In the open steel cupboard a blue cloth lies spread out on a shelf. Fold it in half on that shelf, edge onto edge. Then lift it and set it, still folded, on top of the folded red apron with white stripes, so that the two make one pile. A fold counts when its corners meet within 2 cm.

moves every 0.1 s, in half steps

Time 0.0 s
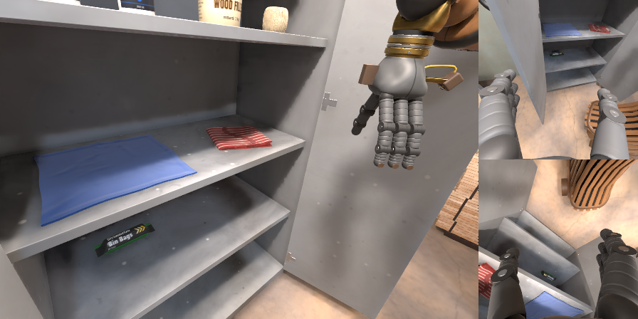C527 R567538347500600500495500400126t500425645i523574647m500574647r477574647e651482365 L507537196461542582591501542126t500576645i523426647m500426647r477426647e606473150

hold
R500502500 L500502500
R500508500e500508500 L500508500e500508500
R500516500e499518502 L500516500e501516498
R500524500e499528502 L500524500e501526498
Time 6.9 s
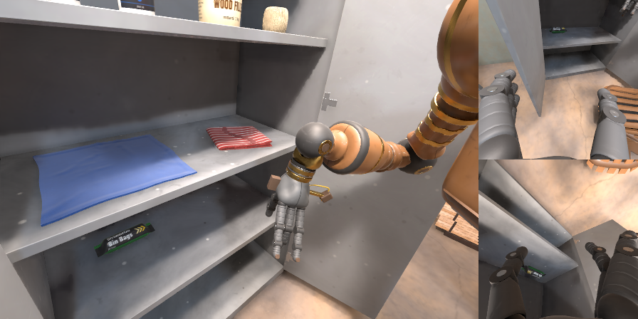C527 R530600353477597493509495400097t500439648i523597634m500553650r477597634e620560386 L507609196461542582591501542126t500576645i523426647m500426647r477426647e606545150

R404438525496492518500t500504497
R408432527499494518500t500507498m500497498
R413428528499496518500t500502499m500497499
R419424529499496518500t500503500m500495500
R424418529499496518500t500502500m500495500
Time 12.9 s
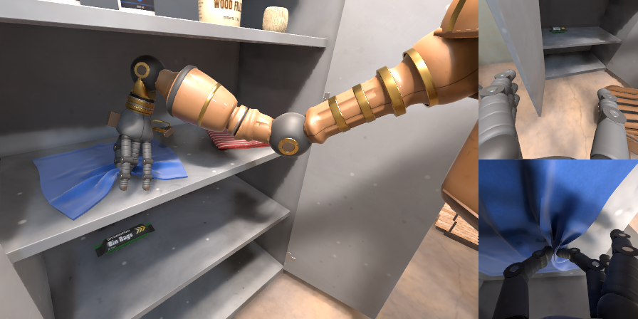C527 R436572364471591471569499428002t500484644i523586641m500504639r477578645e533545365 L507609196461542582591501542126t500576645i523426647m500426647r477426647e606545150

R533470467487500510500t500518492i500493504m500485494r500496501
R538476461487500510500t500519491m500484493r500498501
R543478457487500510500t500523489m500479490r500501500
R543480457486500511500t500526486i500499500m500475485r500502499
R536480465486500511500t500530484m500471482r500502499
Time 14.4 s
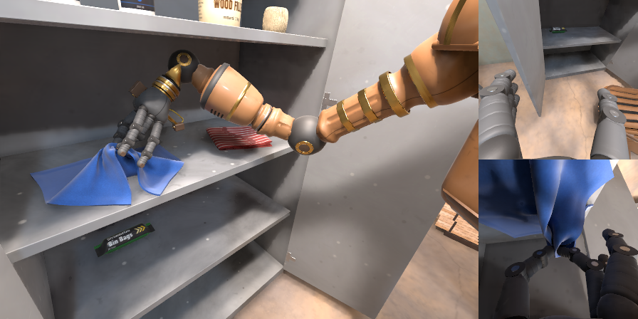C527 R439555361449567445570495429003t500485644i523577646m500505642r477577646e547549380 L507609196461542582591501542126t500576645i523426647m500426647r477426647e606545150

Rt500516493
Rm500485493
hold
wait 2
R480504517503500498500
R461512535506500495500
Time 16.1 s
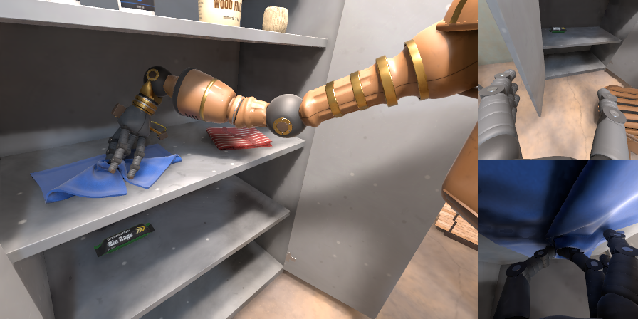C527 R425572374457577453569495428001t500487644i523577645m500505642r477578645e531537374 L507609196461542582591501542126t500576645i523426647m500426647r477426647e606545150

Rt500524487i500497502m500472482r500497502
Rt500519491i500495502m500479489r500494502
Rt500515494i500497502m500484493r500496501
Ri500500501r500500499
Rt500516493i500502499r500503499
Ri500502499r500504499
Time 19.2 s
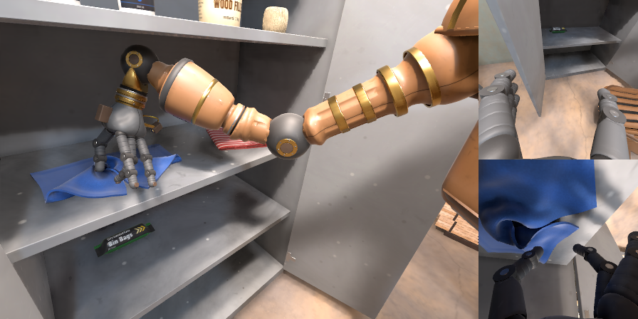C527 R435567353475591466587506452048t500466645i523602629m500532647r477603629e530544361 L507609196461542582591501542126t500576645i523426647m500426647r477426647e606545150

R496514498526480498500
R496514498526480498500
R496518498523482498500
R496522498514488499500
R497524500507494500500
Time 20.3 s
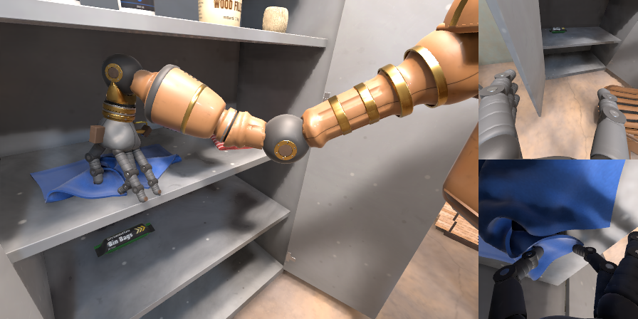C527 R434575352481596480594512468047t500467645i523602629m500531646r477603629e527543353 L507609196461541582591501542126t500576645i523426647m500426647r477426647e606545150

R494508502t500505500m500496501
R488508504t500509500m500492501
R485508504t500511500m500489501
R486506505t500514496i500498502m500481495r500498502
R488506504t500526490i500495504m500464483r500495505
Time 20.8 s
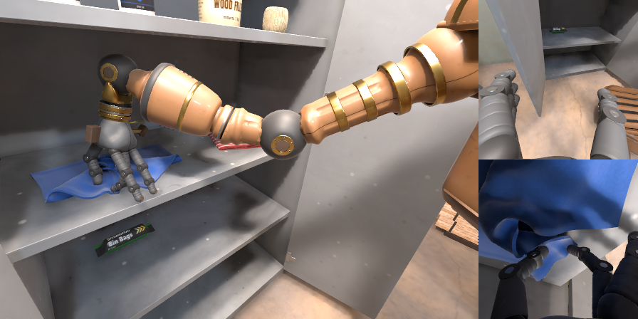C527 R431575353481596480594512468025t500477645i523602629m500519645r477603629e525540353 L507609196461541582591501542126t500576645i523426647m500426647r477426647e606545150

R488504504t500535482i500494505m500455470r500494505
R488502504t500529485i500494505m500467478r500493505
R488500504t500526486i500494505r500494505
Rt500526486i500494505m500469480r500493505
R496498501498502501500i500494505m500468479r500493504
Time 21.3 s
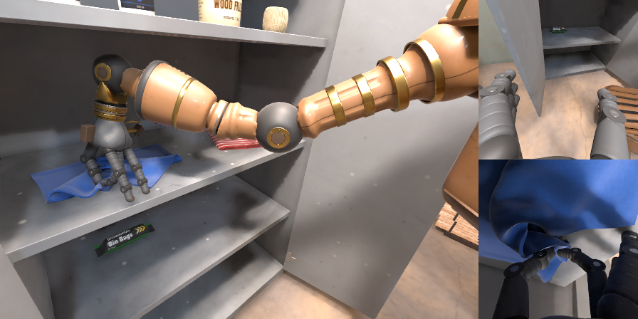C527 R429575354481596480594512468001t500487641i523597634m500506640r477593637e523537353 L507609196461541582591501542126t500576645i523426647m500426647r477426647e606545150

R497486502486506505500i500493505r500494504
R494474505473510508500t500527485m500467478r500493504
R490466507466510508500i500495504r500493504
R486458508466506511500t500525487i500494504m500470481
R483454510465504514500t500522488m500473484r500495502
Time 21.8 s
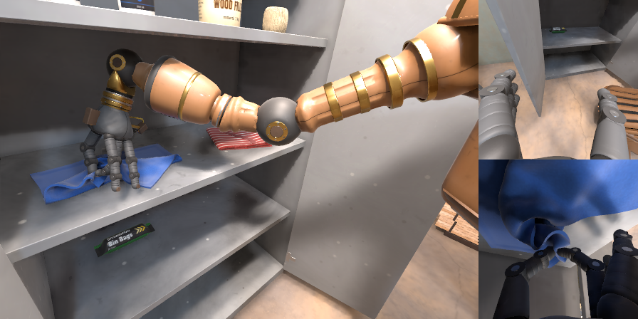C527 R426568355473588461591510459001t500487643i523588640m500506641r477583643e524535361 L507609196461542582591501542126t500576645i523426647m500426647r477426647e606545150

R482454509466502515500t500522489i500497502m500474485r500496502
R488470507480502510500t500523488m500473484r500496502
R497490502492500503500r500497501
Rt500517492m500480490r500496501
R500500500t500512495m500487495r500497501
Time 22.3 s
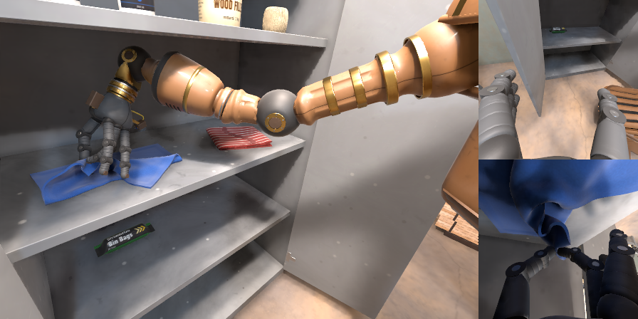C527 R423561356467579448590509457001t500487643i523586642m500506642r477577646e524533366 L507609196461542582591501542126t500576645i523426647m500426647r477426647e606545150

Rt500513495i500501499r500499500
Rm500486494r500501500
R498498501498502501500t500514494
R481490504492512503500i500498501m500485493
R462484509489524506500t500514494i500497502r500501500
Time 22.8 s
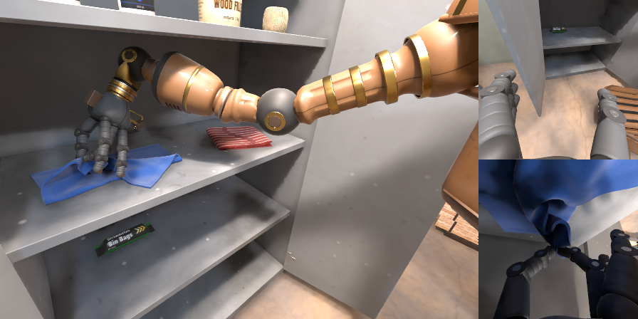C527 R420560357462576447587509451002t500487644i523585642m500506643r477577646e524532366 L507609196461542582591501542126t500576645i523426647m500426647r477426647e606545150

R451486512489528506500
R451492512490530503500
R451498512491530502500t500518492i500500499m500480490
R453506511494530502500t500521489i500501499m500476486
R454514509496530501500t500524487i500500499m500471483
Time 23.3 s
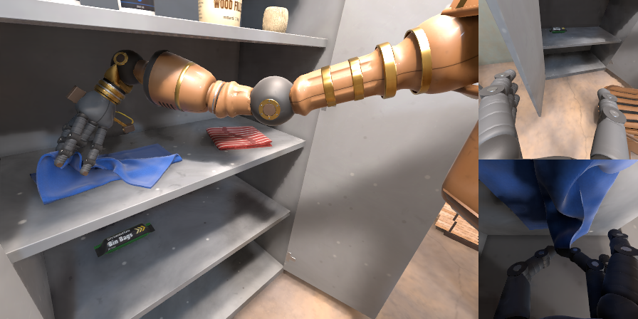C527 R408560360448571453571506430001t500488644i523583643m500506643r477578646e520527364 L507609196461542582591501542126t500576645i523426647m500426647r477426647e606545150

R457520510496530501500t500527484i500497501m500468478
R462524509496530501500t500530481i500496502m500464474
R466528508493530500500t500531480i500495502m500463472
R474530505491528502500
R479530506491528502500
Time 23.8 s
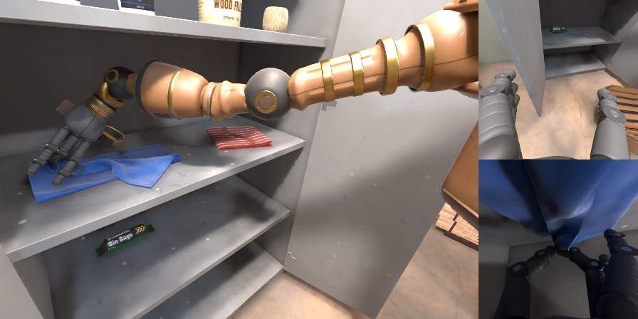C527 R398566362437569464550500413000t500488644i523578645m500505642r477578646e517523361 L507609196461542582591501542126t500576645i523426647m500426647r477426647e606545150

R485530504491528502500t500529482m500466476
R490528503488524501500t500524487i500497501m500472483r500498500
R494518502493514500500t500519491i500495502m500479490r500497501
R497504500498506501500t500515493i500497502m500485493
Ri500500501
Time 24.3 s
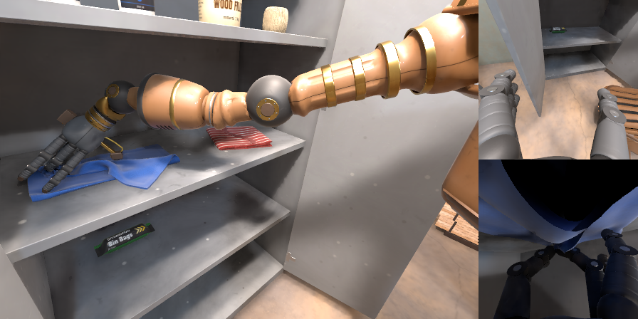C527 R395572363431566471535494406001t500487645i523575646m500505643r477575646e518526359 L507609196461542582591501542126t500576645i523426647m500426647r477426647e606545150

Ri500501500m500484493r500501499
Ri500502499r500502499
R500500500m500485493
R497494500498508497500t500511495i500508496m500491496r500508496
R494488499498516494500t500502498i500519489m500502501r500517491
R486488501500516497500t500490500m500516503r500519489
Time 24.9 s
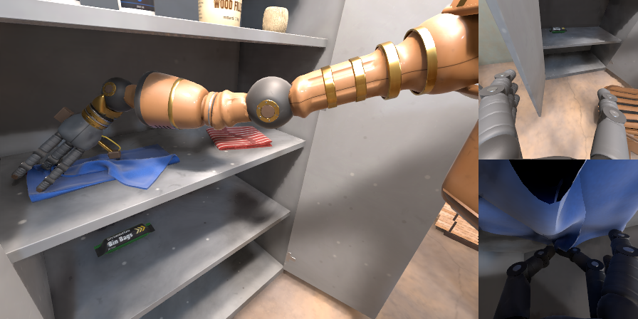C527 R394571363430567475528493404003t500486644i523588640m500507643r477587640e518526358 L507609196461542582591501542126t500576645i523426647m500426647r477426647e606545150

R478490504504514505500t500488500i500513491m500518504r500517489
R472488506507510512500t500488501i500511492m500516503r500512491
R472484506509504516500t500495500m500505501
R479468506505500514500t500497500i500506495m500502500
R494454505500496510500t500498500i500502498m500502500
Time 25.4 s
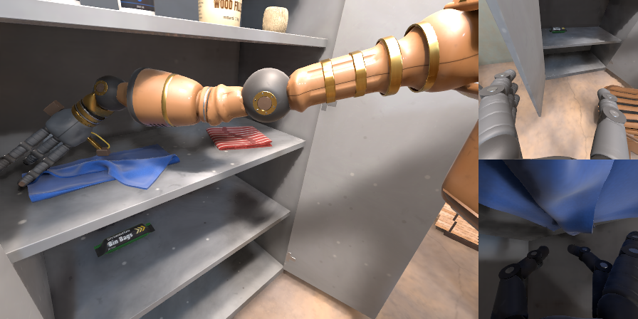C527 R387565364423561482523500403030t500475645i523602630m500523647r477602630e516522356 L507609196461542582591501542126t500576645i523426647m500426647r477426647e606545150

R519452506496492501500m500502500
R542460503495488494500t500497500i500503498m500503500
R564474502497486490500
R582486499499486488500t500496500i500502498m500503500
R589492498502486489500
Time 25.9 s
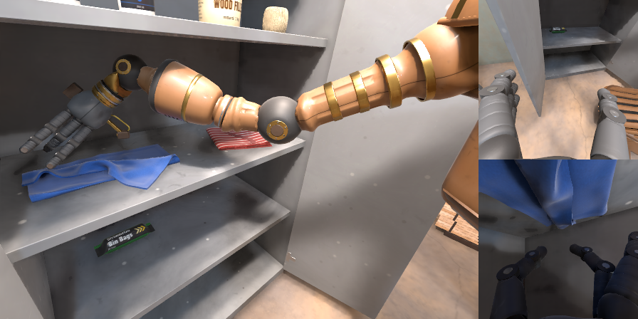C527 R403557364429565472533496406038t500472645i523603629m500527647r477602630e525536362 L507609196461542582591501542126t500576645i523426647m500426647r477426647e606545150

R590494500502484489500t500496500m500503500
R590498500503484490500
R588504497503484490500t500497500m500503500
R585510496503484490500
R584516495503486490500t500497500m500504500
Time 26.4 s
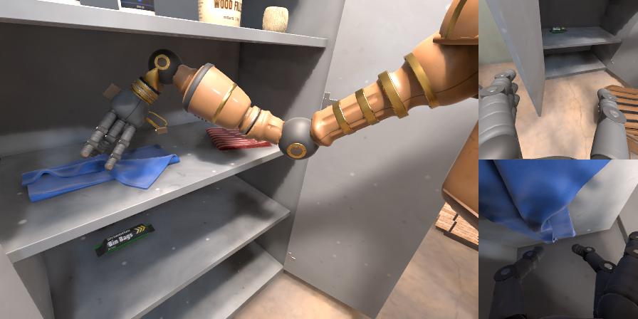C527 R427558364439572466545496411045t500468645i523603629m500530647r477602630e539548370 L507609196461542582591501542126t500576645i523426647m500426647r477426647e606545150

R584520495503488490500m500503500
R584520495504490492500t500496500m500503500
R584520495502492493500t500497500m500502500
R578520494501492494500
R548512497
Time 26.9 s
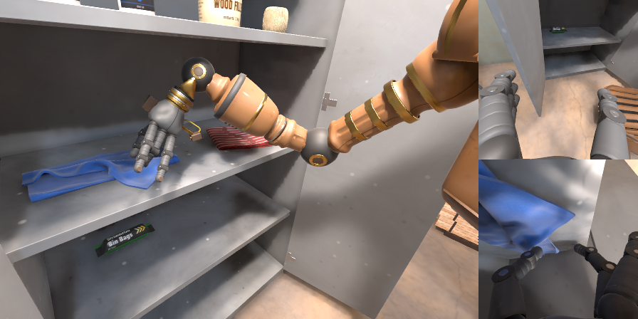C527 R448563362446576464552496415052t500464645i523603629m500534647r477602630e555556379 L507609196461542582591501542126t500576645i523426647m500426647r477426647e606545150

R517504500
hold
hold
R497506502512500489500t500501500
R494514505524500479500m500499500
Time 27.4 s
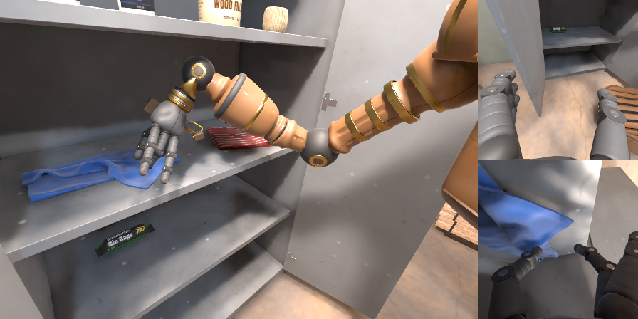C527 R449564362449579466552497415052t500464645i523603629m500534647r477602630e555557378 L507609196461542582591501542126t500576645i523426647m500426647r477426647e606545150

R491518502529500476500
R490518500530500477500
R491518502530500477500t500504500i500498502m500493499r500499500
R494518502528502477500t500501500i500499500m500499500r500500499
R496522501521502482500r500501499
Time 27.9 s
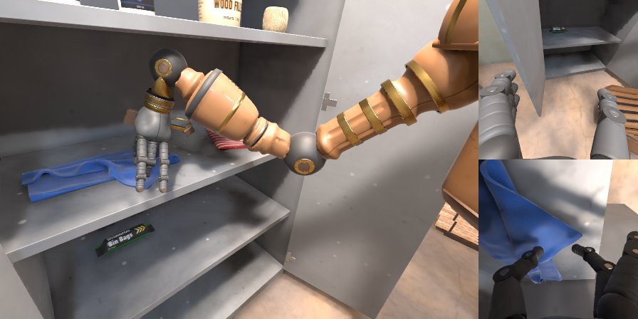C527 R447570363469595491553509415046t500466645i523601630m500530646r477601630e542554363 L507609196461542582591501542126t500576645i523426647m500426647r477426647e606545150

R497528500514500489500i500501499
R500526500
R501520502
hold
hold
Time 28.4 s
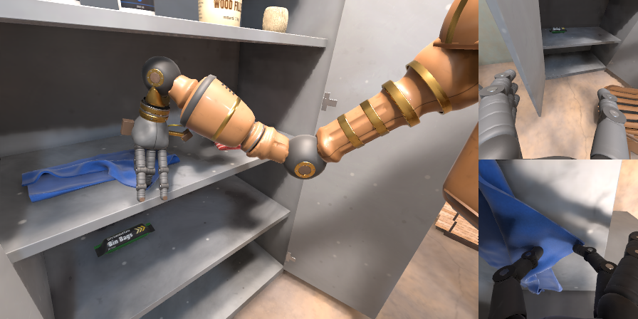C527 R447575363472596495553511416048t500466645i523603629m500532646r477603629e540555359 L507609196461541582591501542126t500576645i523426647m500426647r477426647e606545150

Rm500501500
hold
R500506503t500504500m500497500
R498506507t500505500m500496501
R494506512t500509500m500492501
R492506513t500506499i500499501m500492499r500499501
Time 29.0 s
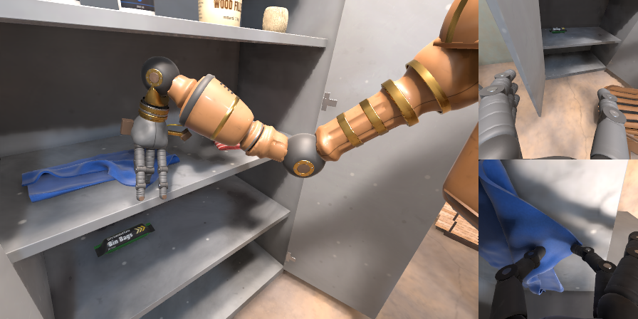C527 R446575365472596494553511416037t500472645i523603629m500526646r477603629e540554360 L507609196461541582591501542126t500576645i523426647m500426647r477426647e606545150

R492506513t500520494i500495504m500472490r500495504
R492506513t500531486i500494505m500457477r500494505
R492504513t500533484i500494505m500458474r500494505
R491500512t500526487i500494505m500473483r500494505
R493498510i500494505m500473484r500494505
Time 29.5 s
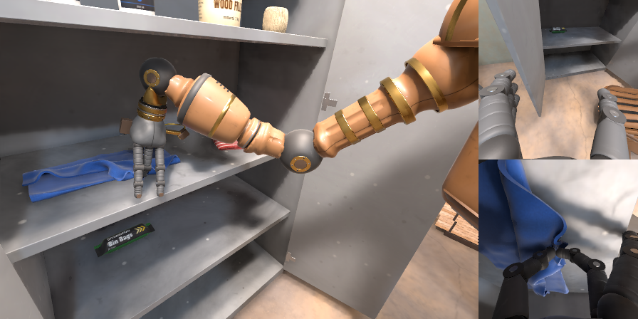C527 R444575368472596495553511416000t500487640i523598633m500504638r477596635e539553362 L507609196461542582591501542126t500576645i523426647m500426647r477426647e606545150

R496500508t500525487m500472482r500493505
R498500504498500501500t500523489i500493505m500474485r500493504
R499488506491500512500t500527485m500470479r500496503
R500474510484500522500i500493505m500469479r500495503
R501464514480500527500t500527484i500493504m500468478r500495503
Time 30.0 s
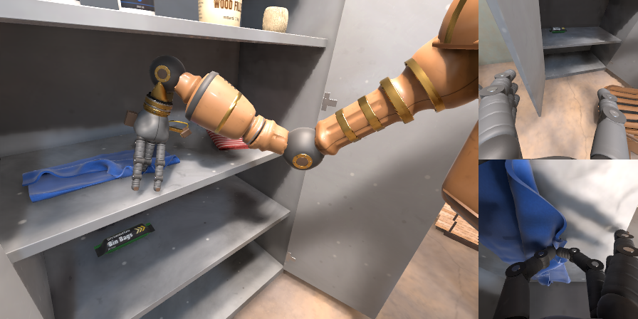C527 R443572370462592487552509415000t500488642i523590639m500504640r477587641e541553367 L507609196461542582591501542126t500576645i523426647m500426647r477426647e606545150

R500458517479500528500r500498501
R500454520480500530500t500528483i500496502m500468477r500498501
R498456521482498529500i500495502r500498501
R498472514489498518500i500495502
R499490506i500495502r500498501
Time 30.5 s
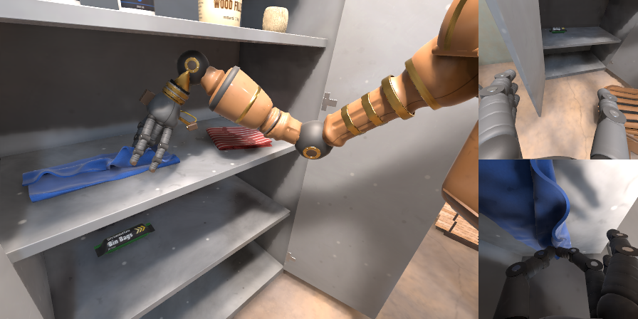C527 R442562374444579475550508414000t500488643i523581644m500503640r477583643e552553381 L507609196461542582591501542126t500576645i523426647m500426647r477426647e606545150

R500500500t500529483i500496502m500468477
Rt500529482
Rm500468477r500499500
Rt500530482
Rr500498501
Rr500497501
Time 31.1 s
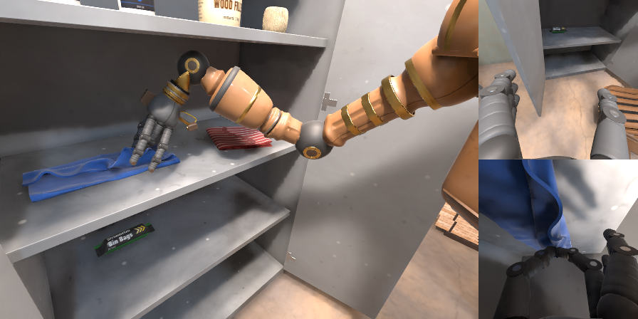C527 R442562374444579475551508414000t500488643i523578645m500502640r477581644e552553381 L507609196461542582591501542126t500576645i523426647m500426647r477426647e606545150

R497500500500504500500t500529482i500501500
R489500498496514498500t500521488i500508496m500479487r500505497
R479498496490524497500t500504498i500514492m500500501r500514492
R474500495489530496500t500486501i500522485m500522506r500522486
R474500495491532494500t500492501i500518487m500517506r500516489
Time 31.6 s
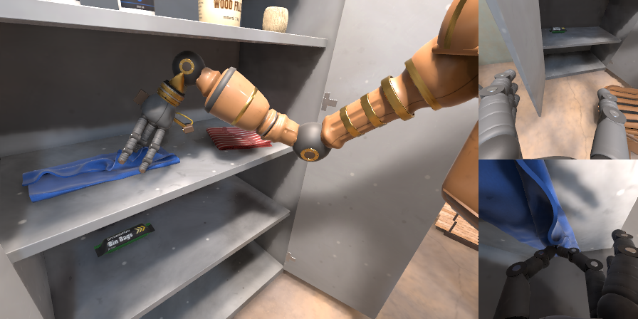C527 R438562373442579479537502407002t500487644i523591638m500507643r477592637e549553377 L507609196461542582591501542126t500576645i523426647m500426647r477426647e606545150

R475500496492530493500t500484501i500511492m500523504r500511492
R476500495492528493500t500482501i500505496m500519501
R485498496496516495500
hold
R501498502500500500500t500496500i500502498m500503500
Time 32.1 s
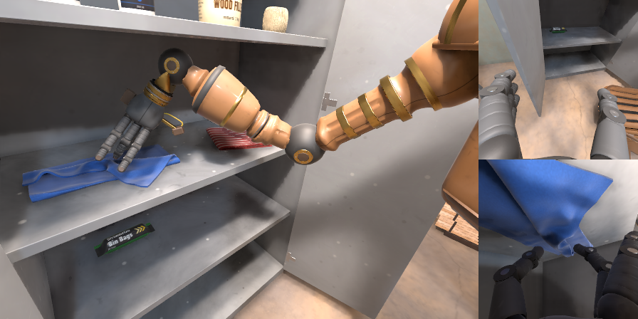C527 R433562373443581486519496402050t500466645i523601631m500534647r477602629e544552372 L507609196461542582591501542126t500576645i523426647m500426647r477426647e606545150

hold
R506502498502498499500
R520512487507492492500
R536520478513484488500i500502498m500499500
R542524476514480485500
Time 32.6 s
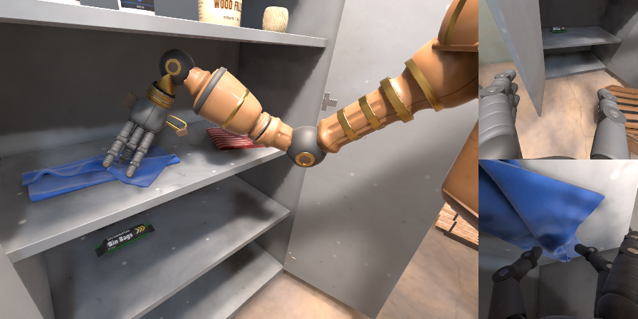C527 R438565370448584487525500403052t500465645i523601630m500534647r477602629e545554370 L507609196461542582591501542126t500576645i523426647m500426647r477426647e606545150

R540526477515480484500
R531526481517480482500
R522526486516480481500
R511526492517480480500
R505524494517480480500
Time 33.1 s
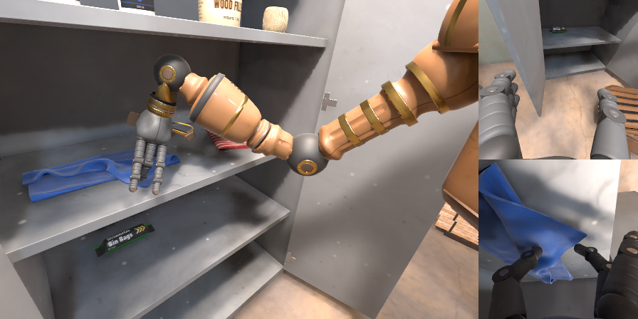C527 R445572366465593492543508410052t500465645i523601631m500534647r477602629e543555364 L507609196461542582591501542126t500576645i523426647m500426647r477426647e606545150

R500520497517482482500
R499514498515484484500
R500508500510490490500t500501500
hold
hold
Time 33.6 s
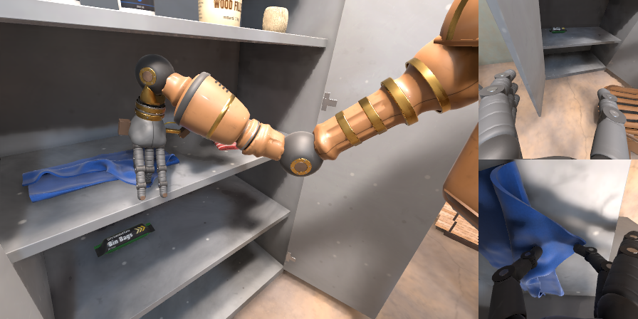C527 R446575366476597498555512417050t500465645i523601631m500532646r477602629e538553359 L507609196461541582591501542126t500576645i523426647m500426647r477426647e606545150

R499508506t500505500i500502498m500496501
R496508508t500509500m500491501
R494508509t500507498i500501499m500490498r500499501
R496508508503502500500t500522493i500499501m500470489r500496504
R496506508t500533486i500496503m500456476r500494505
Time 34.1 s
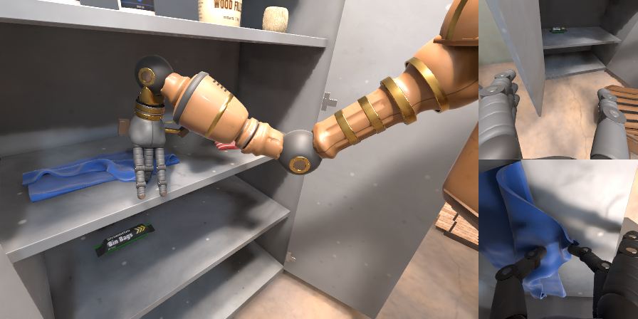C527 R445575367476597499555512417027t500474644i523600632m500518643r477602630e537552359 L507609196461541582591501542126t500576645i523426647m500426647r477426647e606545150

R496504505501500502500t500533485i500494505m500459476r500494505
R498502504t500526488i500493505m500473484r500492506
R496502505501500502500t500525488m500472484r500495504
R495502506t500526487m500471482r500497502
R494504509501502502500t500527486i500494505m500470481r500499501
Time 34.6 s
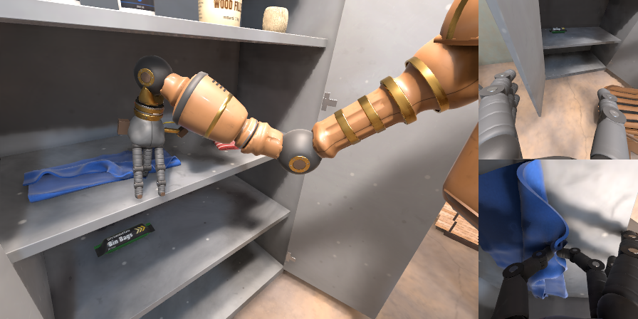C527 R444575368476597500555513417001t500486642i523597634m500504640r477590640e537552359 L507609196461541582591501542126t500576645i523426647m500426647r477426647e606545150

Ri500493505m500469479
R496504505500500503500t500528485i500494505r500498501
R498496507492500509500r500499501
R499486508482500516500t500528484i500494505m500468478r500499501
R500478510477500520500i500494504r500498501
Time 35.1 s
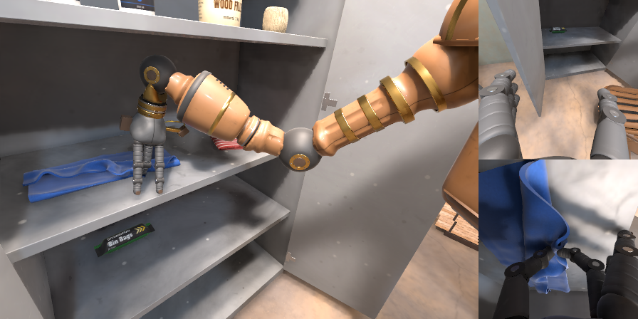C527 R443574369470595493554511416001t500487643i523593638m500505640r477589640e539552364 L507609196461542582591501542126t500576645i523426647m500426647r477426647e606545150

R503472510478500521500r500500499
R501468512480500523500r500501499
R501466514481500524500
R499464518482498526500
R498464521484498525500t500525486m500470481
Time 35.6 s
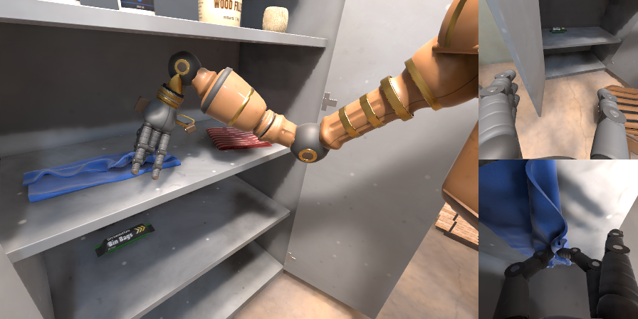C527 R443565373451584477552507415001t500486643i523585643m500505640r477584643e549553378 L507609196461541582591501542126t500576645i523426647m500426647r477426647e606545150

R498476514489500516500t500528484m500467478
Rm500467477
Rt500524487i500503498m500472483r500504498
R500500500t500520491i500501499m500479489r500502499
Rt500514495m500487495
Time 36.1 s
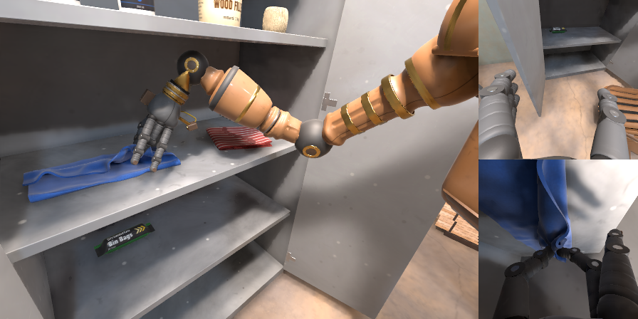C527 R442562374445579473552507415001t500486643i523584643m500505641r477586642e552552382 L507609196461542582591501542126t500576645i523426647m500426647r477426647e606545150

R501498504t500513495i500503498m500488495r500501499
R498492527495500504500t500514494i500506497m500487494
R494488552492502506500m500486494r500502499
R492494566492502503500
R493502563495502496500
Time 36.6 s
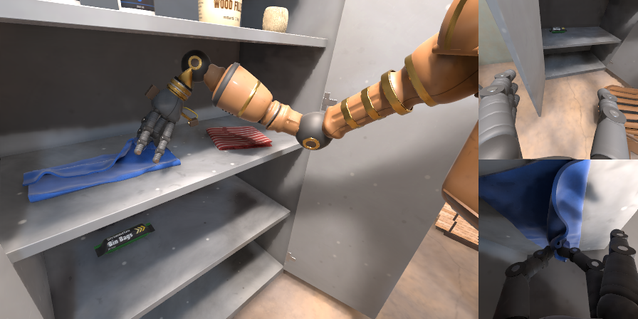C527 R441560382443577470551505414002t500486644i523586642m500505642r477584643e553548388 L507609196461542582591501542126t500576645i523426647m500426647r477426647e606545150

R493512560497502492500i500500499
R495520554498502491500i500499500r500502498
R497526545500502493500t500515494i500498501
R496528538500502493500i500495503
R497532530500502493500
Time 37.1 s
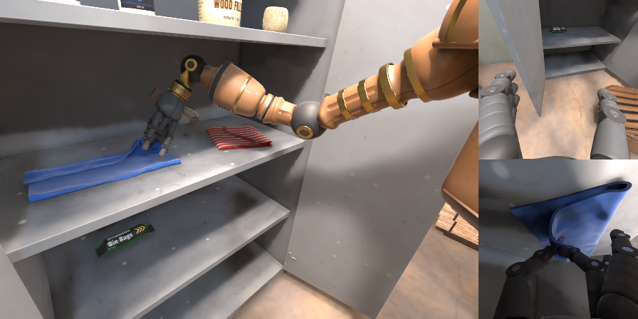C527 R440565396448579469550499413002t500486644i523586642m500505642r477584643e549542390 L507609196461542582591501542126t500576645i523426647m500426647r477426647e606545150

R499530518498502494500m500485493
R500518510t500515493
hold
hold
hold
